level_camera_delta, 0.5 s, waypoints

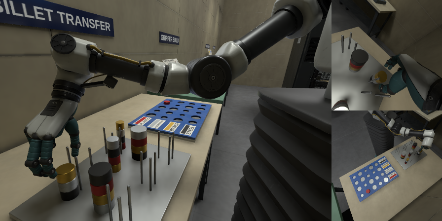R -225 240 314, 1 100 0, -23 0 -97, 56, tips 15 11 124, 24 83 125, 6 82 125, -10 40 66, -22 39 59. Base. Camera 339, 1 34 94, 100 -3 0

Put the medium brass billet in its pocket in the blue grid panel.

R501504502500500500497t500506500i500494500m500494500r500501499l500500500 B500500500
